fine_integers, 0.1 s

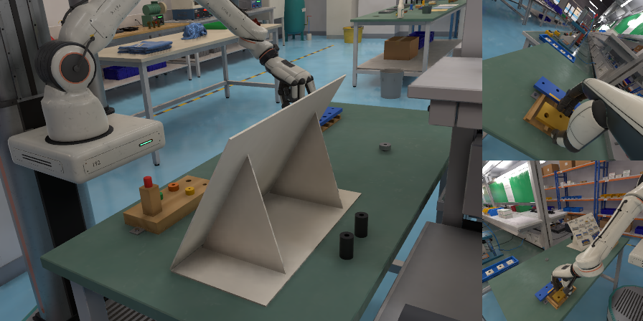R 354 631 34, 8 0 -100, 100 5 8, 42, tips 21 32 176, 34 96 178, 9 96 177, -14 57 90, -30 56 81. Base. Camera 1080 -646 465, -57 73 -37, 81 59 -7
35419,63099,3376,21286,22292,774,4245,2140,3204,17623,3352,9557,17807,891,9600,17724,-1409,5719,8998,-3008,5632,8106,0,0,0

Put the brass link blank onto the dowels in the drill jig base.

35332,63032,3815,21331,22330,702,2745,2345,5565,17036,3169,8054,17423,806,8301,17327,-1409,5769,8591,-2912,5696,7810,-3,-14,-1
